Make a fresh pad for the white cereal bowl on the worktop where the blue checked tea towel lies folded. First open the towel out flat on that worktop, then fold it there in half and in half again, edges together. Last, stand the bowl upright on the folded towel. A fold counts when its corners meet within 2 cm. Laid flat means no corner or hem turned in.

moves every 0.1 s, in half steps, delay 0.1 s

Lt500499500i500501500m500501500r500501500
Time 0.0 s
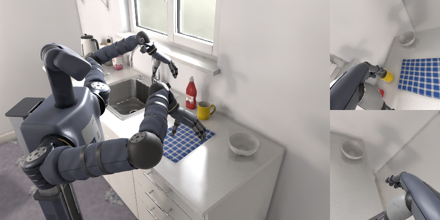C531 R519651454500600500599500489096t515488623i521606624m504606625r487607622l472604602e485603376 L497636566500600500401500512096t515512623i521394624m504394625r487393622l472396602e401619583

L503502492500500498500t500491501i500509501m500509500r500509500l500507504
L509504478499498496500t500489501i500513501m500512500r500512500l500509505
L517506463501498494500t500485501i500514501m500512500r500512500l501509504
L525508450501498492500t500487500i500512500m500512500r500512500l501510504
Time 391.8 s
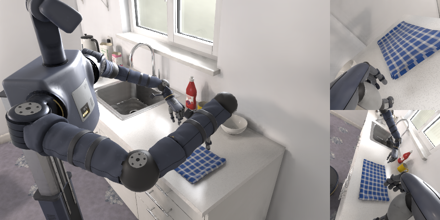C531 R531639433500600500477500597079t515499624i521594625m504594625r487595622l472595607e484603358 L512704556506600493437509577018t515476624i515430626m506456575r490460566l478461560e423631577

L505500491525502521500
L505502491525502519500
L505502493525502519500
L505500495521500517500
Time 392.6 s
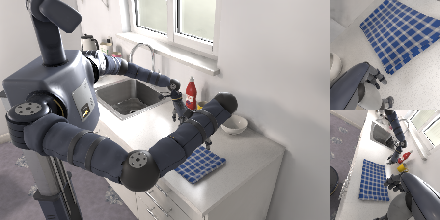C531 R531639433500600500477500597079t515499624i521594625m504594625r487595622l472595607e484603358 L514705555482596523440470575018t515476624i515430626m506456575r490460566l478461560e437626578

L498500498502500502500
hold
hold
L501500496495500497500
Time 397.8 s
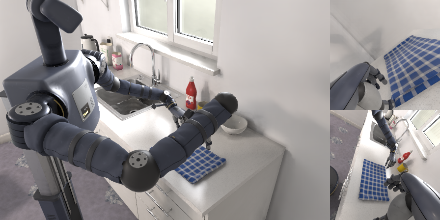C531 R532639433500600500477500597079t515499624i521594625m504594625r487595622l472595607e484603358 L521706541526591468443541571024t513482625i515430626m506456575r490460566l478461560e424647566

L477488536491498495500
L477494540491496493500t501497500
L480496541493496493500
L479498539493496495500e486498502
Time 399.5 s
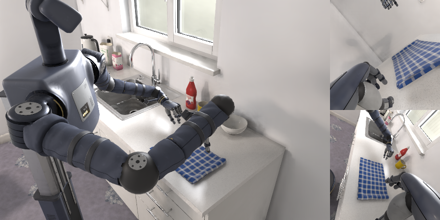C531 R532643436500600500487500599096t515489623i521605624m504606625r487604622l472604602e483604357 L512703555535585461444552564018t515476625i515430626m506456575r490460566l478461560e417646566

R502542530500530500500 L500502484
R505544532500530500500 L500500486502500502500
R504548530500530500500 L502500486503500504500
R502554528500530500500 L504500483503502504500
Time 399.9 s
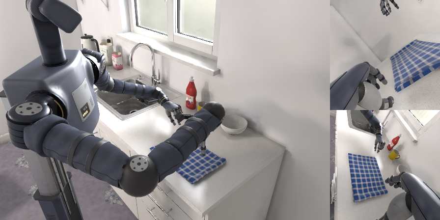C531 R533652442500600499509501600096t515488623i521605625m504606625r487607622l472604602e483607358 L513704552533586462443550565018t515476625i515430626m506456575r490460566l478461560e416646567

R500556528502530498500 L504500483504502501500
R498556529502530498500 L502500486504502501500
R498554529500530500500e502514512 L502500486502502502500
R498558531500532500500e505514518 L504500485502502502500
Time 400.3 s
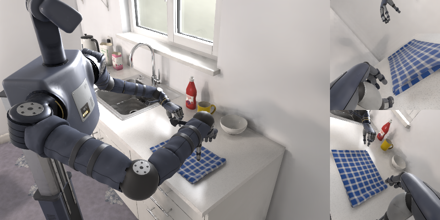C531 R533664449500600500532500595096t515488623i521605625m504606625r487607622l472604602e483611359 L513704549531588464444547568018t515476625i515430626m506456575r490460566l478461560e416645567

R501560532500532498500 L504500483503502504500
R499560535500530498500 L504502485505502503500
R499558533500530500500 L506502487
R499562535500530500500 L506502485505502503500
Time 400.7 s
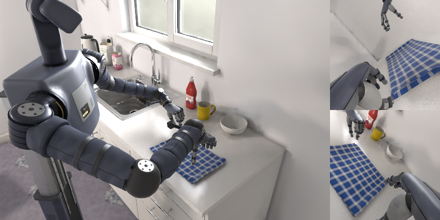C531 R532678456500600499554501584096t515488623i521605625m504606625r487607622l472604602e484616364 L514704545528590466444544570018t515476625i515430626m506456575r490460566l478461560e417645568

R501564536502530498500 L504504485
R500566538500528498500 L504504489502500502500
R498568541500524500500 L504506489502502502500
R498570539500520500500 L505508493502502502500
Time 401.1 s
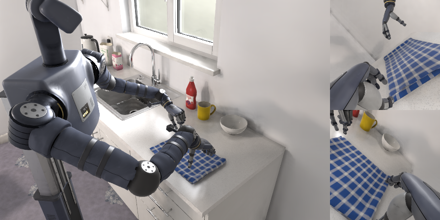C531 R532692464500600500571500571096t515488623i521605625m504606625r487607622l472604602e483626374 L515705543526591468443542571018t515476625i515430626m506456575r490460566l478461560e418645568

R498572531500520500500e487542548 L505512495
R498562516e487530536 L503512495
R499548506500504498500e489522520 L504508497
R498532502e492516513 L502506498
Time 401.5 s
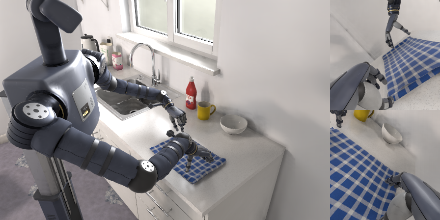C531 R532706470499600500578501562096t515488623i521605625m504606625r487607622l472604602e480635384 L516708542525591468443541572018t515476625i515430626m506456575r490460566l478461560e420646567

R498520500
R500508500 L500502498
hold
L500500500
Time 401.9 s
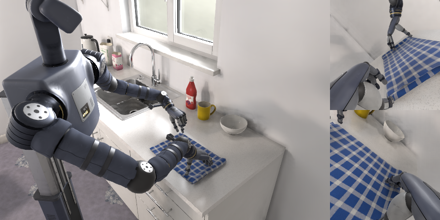C531 R532710470500600500578500562096t515488623i521605625m504606625r487607622l472604602e479637386 L516709541525591468444541572018t515476625i515430626m506456575r490460566l478461560e421646567

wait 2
R502502500 L500502498
R502506500 L500506498
R502510502 L502510498
R502512502 L502512498
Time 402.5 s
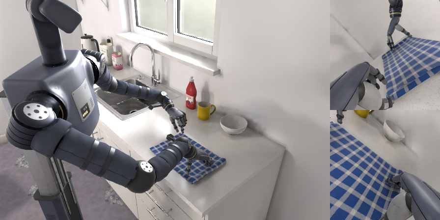C531 R532711470500600500578500562096t515488623i521605625m504606625r487607622l472604602e478637387 L516709541525591468443541572018t515476625i515430626m506456575r490460566l478461560e421647566

R502508500 L502508498
R502504498 L502504498
hold
hold
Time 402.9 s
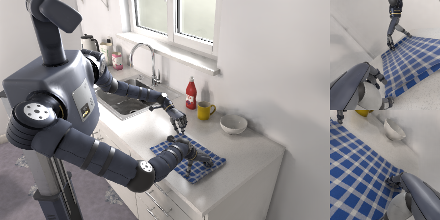C531 R533713470500600500578500562096t515488623i521605625m504606625r487607622l472604602e478638388 L517711541526591468444541572018t515476624i515430626m506456575r490460566l478461560e422648565

R500500500
L500502500t501501500
hold
R502504500 L502504498
L501506496
R500504500
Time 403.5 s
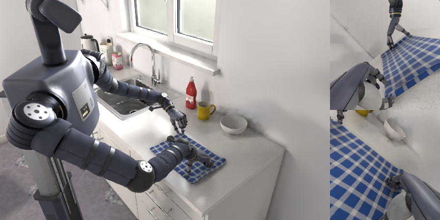C531 R533713470500600500578500562096t515488623i521605625m504606625r487607622l472604602e478638388 L517711541526591468444541572018t515476624i515430626m506456575r490460566l478461560e422648565

Lt501502500
hold
Lt501503501
Lt501503501
Rm500500501
hold
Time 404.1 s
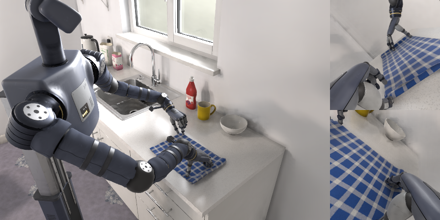C531 R533713470501600500578499562096t515488623i521605625m504606625r487607622l472604602e478638388 L517711541526591468444541572018t515476624i515430626m506456575r490460566l478461560e422648565

hold
L500498498t501503501
L500492498
L502492500
L504496499t500499500
L504502499
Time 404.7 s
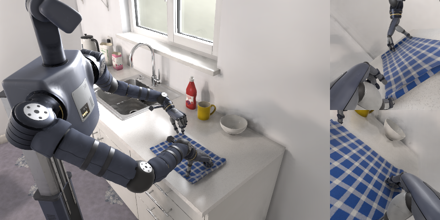C531 R533713470501600500578499562096t515488623i521605625m504606626r487607622l472604602e478638388 L517710540525591468443541572020t515479625i515430626m506456575r490460566l478461560e421648566

L504506497t500498499
L502508498
L502508500
Rm500500499
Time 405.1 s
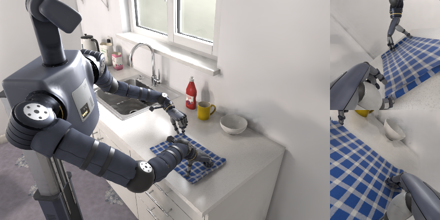C531 R533713470501600500578499562096t515488623i521605625m504606626r487607622l472604602e478638388 L517711540526591468443541572018t516476624i515430626m506456575r490460566l478461560e422648565

Lt499501500
Lt499501501
hold
Rt501500500 Lt499502501
Rm501500501 L500504500
Lt498503500
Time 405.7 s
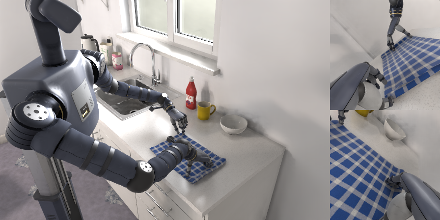C531 R533713470501600500578500562096t515488623i521605625m504607625r487607622l472604602e478638388 L518711540525591468444541572017t516475624i515430626m506456575r490460566l478461560e422648565

hold
hold
hold
Rm500499501
Lt498504501
hold
hold
R502504500
Lt498504500
hold
Rm499500500 Lt498505500
hold
hold
hold
Lt498505501
Lt498506501
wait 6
Rm500500499
hold
Lt499506501
hold
Rm500500501 L500504502
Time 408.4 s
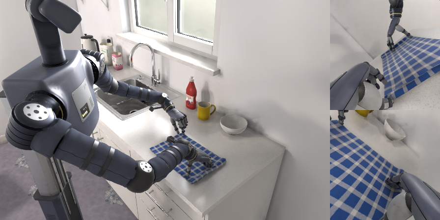C531 R533713470500600500578500562096t515488623i521605625m504607624r487607622l472604602e478638388 L518711540526591468443541572018t515476624i515430626m506456575r490460566l478461560e422648565

L498498502t498507500
L499492504e497488508
L501486504
L502482500t501498500
L501486494t502495500
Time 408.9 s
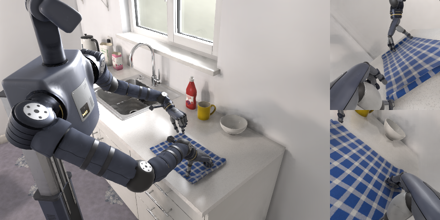C531 R533713470501600500578500562096t515488623i521605625m504606625r487607622l472604602e478638388 L517709541525591468444541572024t513482625i515430626m506456575r490460566l478461560e422646566

L503492492t502494500
L505500493t501496500
L506508497
Rm499500501 L502512498
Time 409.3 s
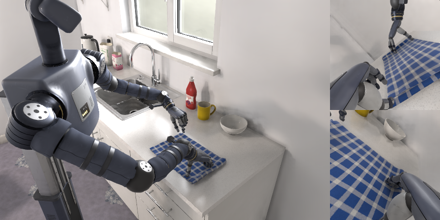C531 R533713470501600500578499562096t515488623i521605625m504606625r487607622l472604602e478638388 L518707539526591468443541572019t515477625i515430626m506456575r490460566l478461560e422646567

L500514498
L500514500
L502512500
L502508500
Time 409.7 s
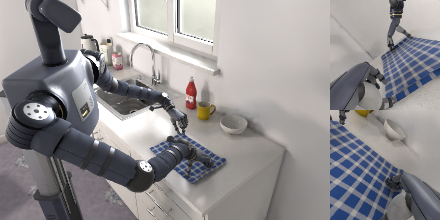C531 R533713470501600500578499562096t515488623i521605625m504606626r487607622l472604602e478638388 L518710539525591468444541572018t515476625i515430626m506456575r490460566l478461560e422648565

L502506500
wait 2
L500504500t499503500
Rm500500499
hold
Lt500504500
hold
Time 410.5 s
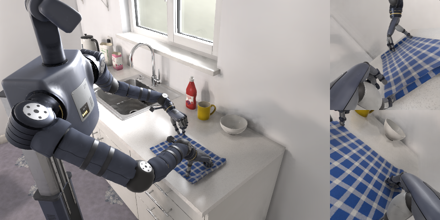C531 R533713470501600500578499562096t515488623i521605625m504606625r487607622l472604602e478638388 L518711539525591468444541572017t515475624i515430626m506456575r490460566l478461560e423648565

hold
Rm500500501 Lt500504501
hold
Lt500505502
hold
hold
Lt499505501
hold
Lt499506500
hold
hold
hold
hold
Lt500506501
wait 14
Lt500506501
hold
Rm499499500
hold
hold
hold
Lt499507501
hold
hold
hold
Rm500499501
L500506502
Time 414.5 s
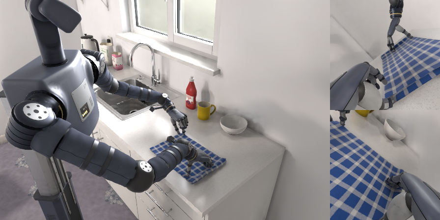C531 R533713470501600500578499562096t515488623i521605625m504606625r487607622l472604602e478638388 L518711539526591468444541572019t515477625i515430626m506456575r490460566l478461560e423648565

L502506502
L504508501
L507508503t499506501
L507508503
L507508503
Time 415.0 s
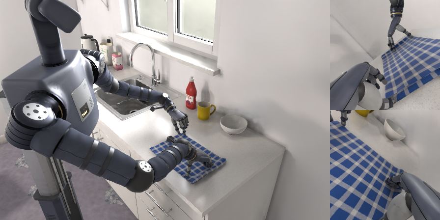C531 R533713470501600500578499562096t515488623i521605625m504607625r487607622l472604602e478638388 L519711539526591468444541572019t516477625i515430626m506456575r490460566l478461560e424648565

hold
Lt497505500
hold
Rm500499500
Lt497505500
hold
Lt497505501
Lt497505501
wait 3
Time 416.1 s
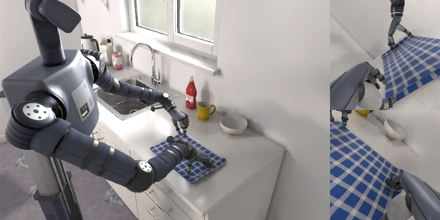C531 R533713470501600500578499562096t515488623i521605625m504606626r487607622l472604602e478638388 L519711539525591468443541572018t515476625i515430626m506456575r490460566l478461560e424648565

hold
hold
hold
hold
hold
hold
hold
hold
hold
hold
hold
Rm500499501
hold
Lt498505501
hold
hold
hold
hold
Rm500499500
Lt499505500
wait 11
Rm499499500
hold
Lt499504501
hold
Lt498504501
hold
hold
L502506502
L504506501
L506504501
Rm500499501 L506504501
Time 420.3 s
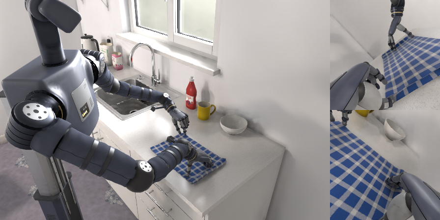C531 R533713470501600500578499562096t515488623i521605625m504606625r487607622l472604602e478638388 L520711540526591468443541572018t515476625i515430626m506456575r490460566l478461560e424648565

L506506501
L504506499
Lt499504500
hold
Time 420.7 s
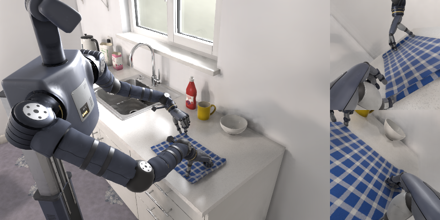C531 R533713470501600500578499562096t515488623i521605625m504606626r487607622l472604602e478638388 L521711540526591468443541572019t515477625i515430626m506456575r490460566l478461560e425648564

Rm500499500
hold
Lt499503500
hold
hold
L502504500
hold
hold
Lt500502501
hold
Lt500501501
hold
hold
Lt499502500
hold
hold
L500504500
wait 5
Rm501499501
hold
Lt500502500
hold
hold
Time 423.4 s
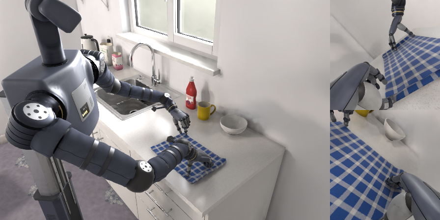C531 R533713470501600500578499562096t515488623i521605625m505606626r487607622l472604602e478638388 L521711540526591468443541572018t515476624i515430626m506456575r490460566l478461560e426648564

hold
Rm499500500 L500496500
L500488500
L499478504t500501500
L495470509t500499500
L489474522498498498500
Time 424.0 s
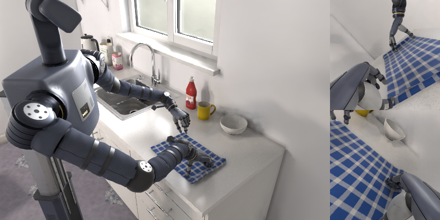C531 R533713470501600500578499562096t515488623i521605625m504606625r487607622l472604602e478638388 L521708540525591468444541572020t515478624i515430626m506456575r490460566l478461560e425647566

L485484533493498497500e481490511
L485492539491496493500e484496504
L486496540491496493500e485504496
L485498539493496493500e489506494
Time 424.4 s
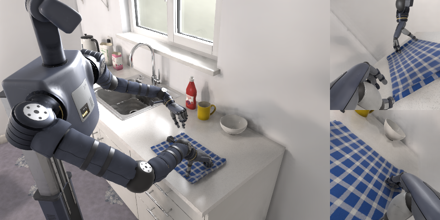C531 R533713470501600500578499562096t515488623i521605625m504606625r487607622l472604602e478638388 L518704546529589465443545569019t515477624i515430626m506456575r490460566l478461560e421645568

Rm500501500 L487500536493496495500
L488502532493498495500
L490502528495498497500
L495502519498498498500
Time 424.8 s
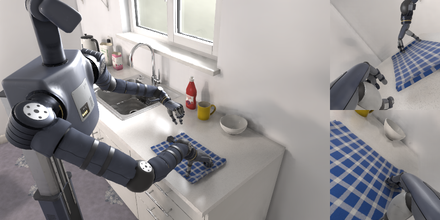C531 R533713470501600500578499562096t515488623i521605625m504606625r487607622l472604602e478638388 L515703554534586461444552565019t515477624i515430626m506456575r490460566l478461560e419646566

L500502512
L501502504
L500502500500500500500
L500502500
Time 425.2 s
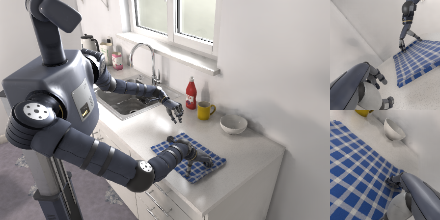C531 R533713470501600500578499562096t515488623i521605625m504607625r487607622l472604602e478638388 L514704557535585461444553564019t515477624i515430626m506456575r490460566l478461560e419646566

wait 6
Rm500499500
hold
hold
hold
hold
Rm500500501
L500500500500500502500
L502500498505500503500
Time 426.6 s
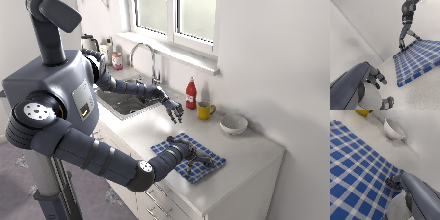C531 R533713470501600500578499562096t515488623i521605625m504606625r487607622l472604602e478638388 L514704557535585461444553564019t515477624i515430626m506456575r490460566l478461560e419647566

L503500495511502508500
L505500495516502514500
L505500495521500517500
L505500495523502519500
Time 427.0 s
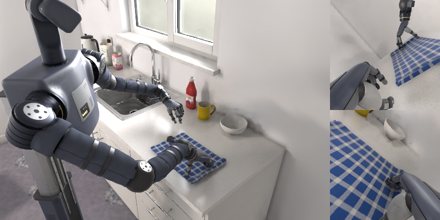C531 R533713470501600500578499562096t515488623i521605625m504606625r487607622l472604602e478638388 L514704557529590467441544568019t515477624i515430626m506456575r490460566l478461560e419643569

L505498495523502519500
L507498495525502521500
L507500495525502521500e531448530
L507500495525502521500
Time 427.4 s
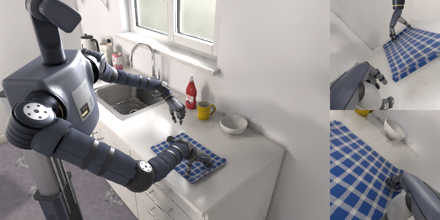C531 R533713470501600500578499562096t515488623i521605625m504606626r487607622l472604602e478638388 L515704556514598484437522575019t515477624i515430626m506456575r490460566l478461560e423635575

L507500493523502521500
L507500493523502521500
L507500495525502521500
L505500495525502519500
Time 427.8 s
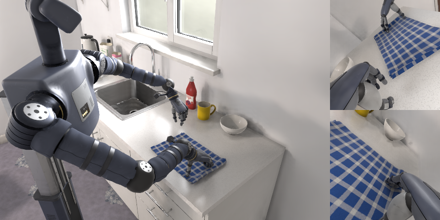C531 R533713470501600500578499562096t515488623i521605625m504606626r487607622l472604602e478638388 L516705556498600502437497577019t515477624i515430626m506456575r490460566l478461560e431626579

Rm500500499 L505500495523502517500
L505500495520500515500
L503500495516500512500
L502500498509502509500
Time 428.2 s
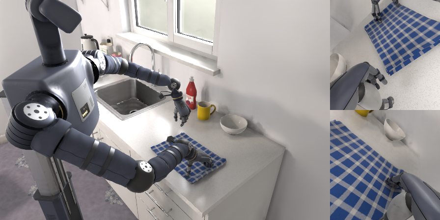C531 R533713470501600500578499562096t515488623i521605625m504606625r487607622l472604602e478638388 L516705556485597519439475576019t515477624i515430626m506456575r490460566l478461560e438626578

Rm500500501 L500502498505500505500
L500502500502500502500
hold
hold
